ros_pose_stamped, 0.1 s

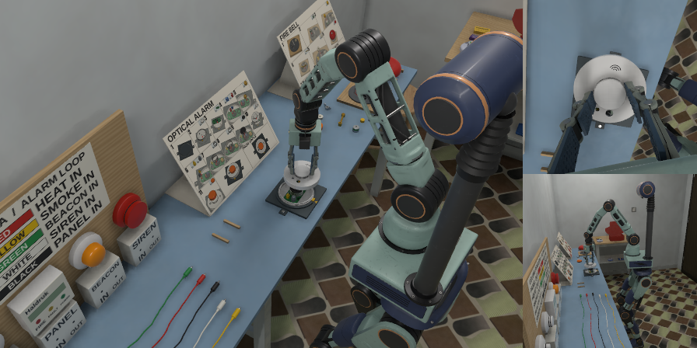R 437 -112 900, 0 -1 -100, -82 -57 0, 51. Base. Camera -182 864 2046, 44 -54 -71, -78 -62 -1
pose: {position: {x: 0.4366, y: -0.1119, z: 0.9001}, orientation: {x: 0.887, y: -0.462, z: 0.002, w: 0.003}}
gripper: {position: 0.0508}
base: {forward: 0.0000, left: 0.0000, turn_left: 0.000}

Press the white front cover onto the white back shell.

pose: {position: {x: 0.4343, y: -0.0881, z: 0.8951}, orientation: {x: 0.898, y: -0.439, z: -0.002, w: 0.002}}
gripper: {position: 0.0420}
